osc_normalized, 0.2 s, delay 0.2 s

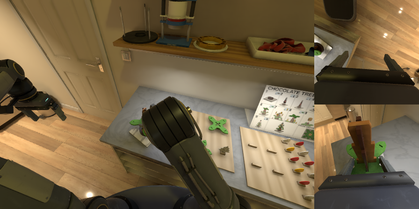R 509 57 981, 51 58 -64, 75 -66 -1, 77. L 400 463 1164, 0 0 -100, 0 100 0, 110. Base. Camera 54 0 1585, 70 -2 -71, -3 -100 0

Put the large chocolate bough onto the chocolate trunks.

[-0.001, 0.000, -0.017, 0.000, 0.000, 0.000, -0.29, 0.000, 0.000, 0.000, 0.000, 0.000, 0.000, -1.00, 0.000, 0.000, 0.000]
